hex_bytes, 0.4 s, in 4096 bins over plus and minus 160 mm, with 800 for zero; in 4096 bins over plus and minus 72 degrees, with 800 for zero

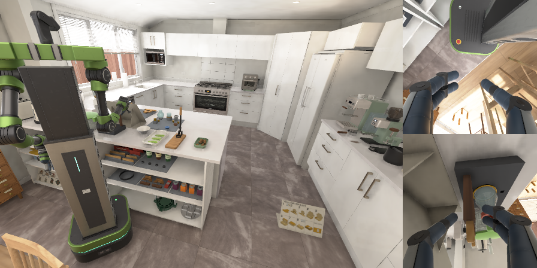R -811 610 1631, -57 81 14, -25 0 -97, 44, tips 0 -31 146, 12 30 146, -12 30 146. L -1092 841 1010, 0 100 0, 46 0 -89, 40, tips 0 29 145, 12 -28 146, -12 -28 146. Base. Camera 1675, 2 44 90, 100 -4 0

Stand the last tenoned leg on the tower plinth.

56A7C64D08428008539B08007DA801800825801800825801800800800800800800AF0800800800800800800800800800800800800
